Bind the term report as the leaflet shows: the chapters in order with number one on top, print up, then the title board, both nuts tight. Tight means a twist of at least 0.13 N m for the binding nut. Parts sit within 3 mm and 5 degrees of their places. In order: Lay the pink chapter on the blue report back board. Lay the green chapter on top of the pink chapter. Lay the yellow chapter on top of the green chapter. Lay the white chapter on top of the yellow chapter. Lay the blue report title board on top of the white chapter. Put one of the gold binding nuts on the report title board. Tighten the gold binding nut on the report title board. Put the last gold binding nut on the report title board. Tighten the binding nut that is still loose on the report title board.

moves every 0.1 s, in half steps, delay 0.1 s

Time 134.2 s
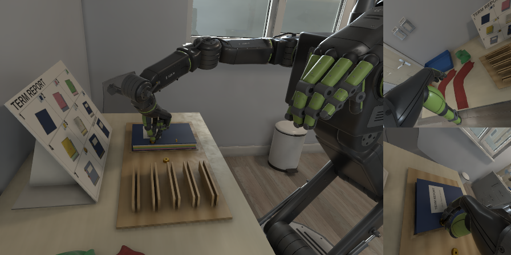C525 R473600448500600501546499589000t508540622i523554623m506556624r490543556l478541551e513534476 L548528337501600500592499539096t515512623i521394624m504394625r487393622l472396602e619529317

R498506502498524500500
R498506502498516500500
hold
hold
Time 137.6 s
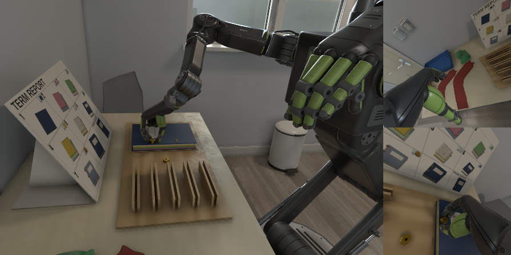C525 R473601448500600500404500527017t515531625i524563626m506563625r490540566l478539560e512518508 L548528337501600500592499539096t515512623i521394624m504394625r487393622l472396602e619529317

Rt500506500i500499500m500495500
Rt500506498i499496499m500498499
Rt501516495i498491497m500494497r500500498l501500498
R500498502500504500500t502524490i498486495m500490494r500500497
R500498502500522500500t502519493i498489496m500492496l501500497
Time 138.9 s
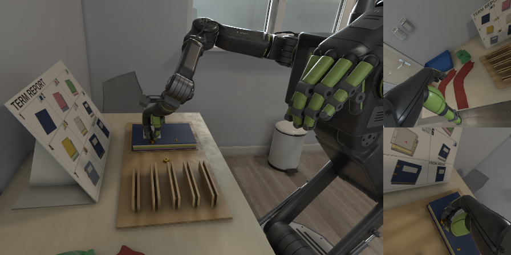C525 R473600448500600500434500575001t511541622i524555624m506559625r490541558l479540553e511521495 L548529337501600500592499539096t515512623i521394624m504394625r487393622l472396602e618530317

Rt506517493i498493497m500490496r499501499l500501499
R503504504500504500500t506518492i498492497
R503504504500522500500
R503506504500540498500t506519492m499490495r500501499l500501499
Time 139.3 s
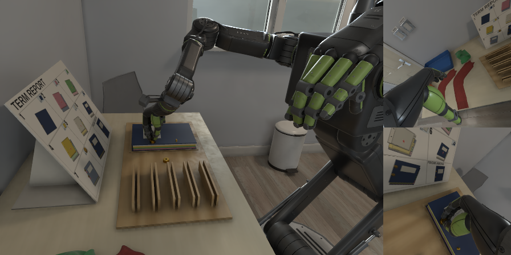C525 R473600448499600500437500577001t511540622i523555624m506559625r490542557l478541552e511521495 L548528337501600500592499539096t515512623i521394624m504394625r487393622l472396602e618530317

R503506504500550498500
R505506503500548498500
R505506503500532498500
hold
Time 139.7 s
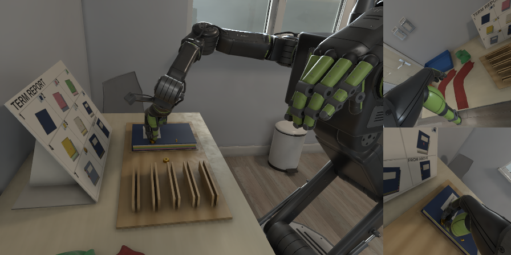C525 R473600448499600500465500594000t508541622i523554624m505559625r490542557l478542551e511524489 L548529337501600500592499539096t515512623i521394624m504394625r487393622l472396602e618530317

hold
R505504505500522498500
R505504505500542498500
R505504503500552498500
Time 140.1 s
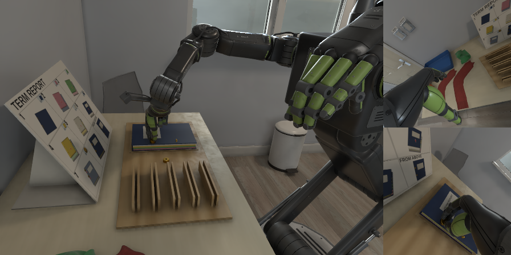C525 R473600448500600500478500598000t508541622i524554624m505558624r490542557l478542551e511525487 L548528337501600500592499539096t515512623i521394624m504394625r487393622l472396602e618530317

R503506504500548500500
R503506504500530500500
R503506504498512498500
hold
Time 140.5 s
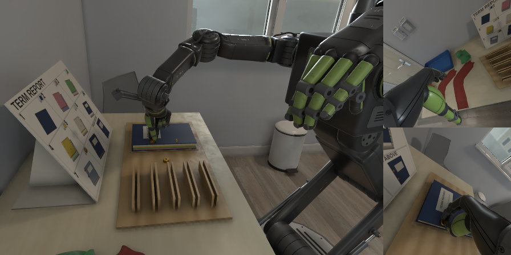C525 R473600448499600501505499600000t507541622i523553624m505557624r490542557l478542551e512528482 L548529337501600500592499539096t515512623i521394624m504394625r487393622l472396602e618530317

hold
R502504502500522498500
R502504502500542498500
R502504502500552500500
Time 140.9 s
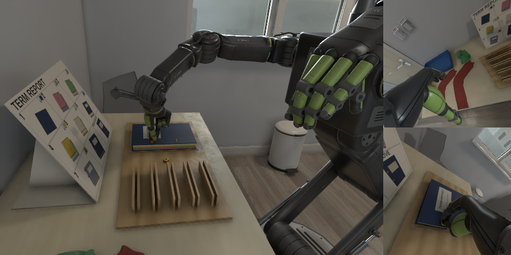C525 R473600448500600500516500599000t506542622i523554624m505557624r490542557l478542551e512529481 L548528337501600500592499539096t515512623i521394624m504394625r487393622l472396602e618530317

R500504502498548500500
R500506502498530500500
hold
hold
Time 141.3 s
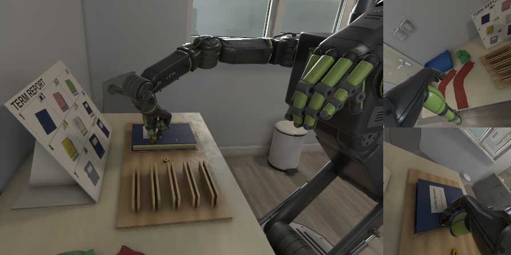C525 R473600448499600501542499591000t505543621i523553623m505556623r490542557l478542551e513533476 L548528337501600500592499539096t515512623i521394624m504394625r487393622l472396602e618530317

R500506502498512498500
R500506502498522498500
R500506502498526500500
R500504502498524500500
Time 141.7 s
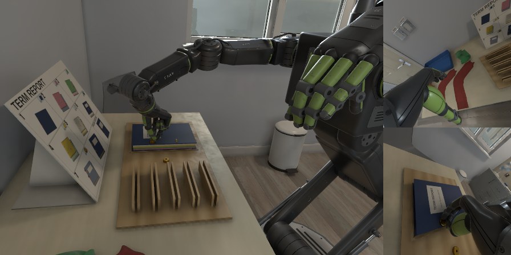C525 R473600448500600501551499586000t505544621i523553623m505556623r490542557l478542551e513534475 L548528337501600500592499539096t515512623i521394624m504394625r487393622l472396602e618530317

R498504502498516500500
hold
hold
R498506502498522500500
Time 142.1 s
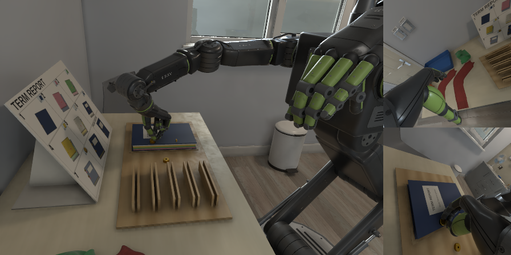C525 R473600448500600501559500581000t505544621i523553623m505555623r490542557l478542551e514535473 L548528337501600500592499539096t515512623i521394624m504394625r487393622l472396602e618530317

R498506502498538500500
R498506502498528500500
hold
hold
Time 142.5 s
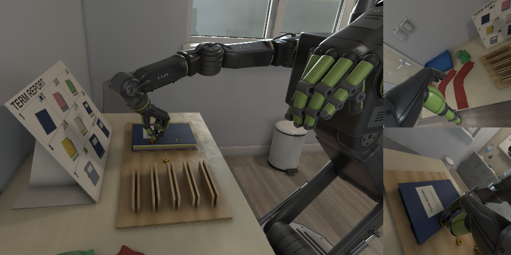C525 R473600448500600501573499569000t505545620i523552623m505556623r490542557l478542551e515537471 L548528337501600500592499539096t515512623i521394624m504394625r487393622l472396602e618530317

R499506504498522500500
R499506504498540500500e510512466
R498504502498532502500
hold
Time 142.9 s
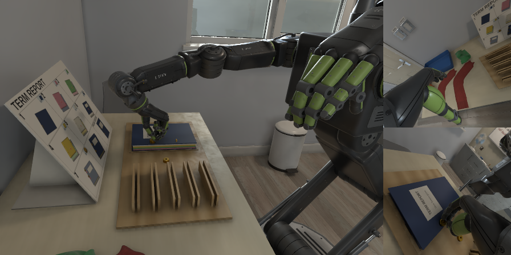C525 R474600448501600501584499555000t505546620i523552623m505556623r490542557l478542551e516538467 L548529337501600500592499539096t515512623i521394624m504394625r487393622l472396602e618530317

R497504505
Rt507511495r500501499
Rt505510495m500493497
R500500502t504505498i499497499m500495498r500500502l501499501
R500496502t503491503i500506501m501502501r500498506l501498505
